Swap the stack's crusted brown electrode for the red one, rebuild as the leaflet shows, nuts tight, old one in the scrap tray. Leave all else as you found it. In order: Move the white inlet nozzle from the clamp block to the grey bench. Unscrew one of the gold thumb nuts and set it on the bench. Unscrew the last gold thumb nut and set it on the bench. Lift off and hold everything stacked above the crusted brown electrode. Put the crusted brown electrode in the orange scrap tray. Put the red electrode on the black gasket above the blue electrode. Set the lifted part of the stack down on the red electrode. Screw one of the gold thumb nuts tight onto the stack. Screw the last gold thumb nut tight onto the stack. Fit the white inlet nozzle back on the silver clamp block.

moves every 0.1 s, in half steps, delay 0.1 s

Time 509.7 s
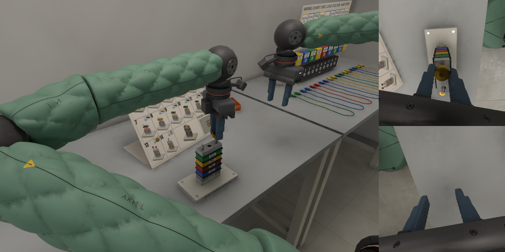C530 R573588438500600500439500579046e700528432 L518598402500600500536500407024e431546311

L502506498500490500500
L504506497500488500500
L504506499500488500500
L502506500500488502500
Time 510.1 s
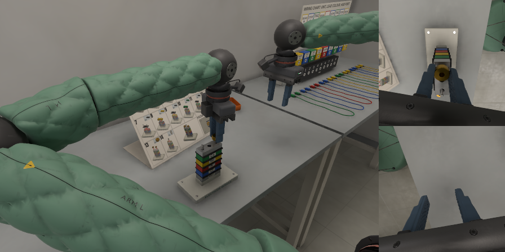C530 R573588438500600500439500579046e700528431 L518601402500600500543500410024e431547311

L502506498500488502500
hold
hold
L504500499500542500500
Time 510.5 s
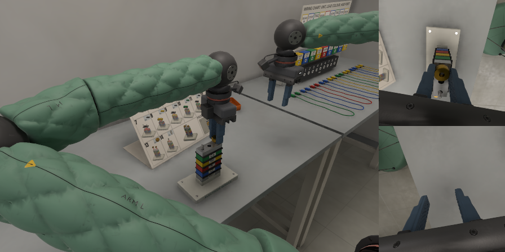C530 R573588438500600500439500579046e700528432 L518602402500600500548500412024e431547311

L504500499500586500500e494520513
L504500499500604500500
L504500499500606500500e494522513
L504500499500606498500
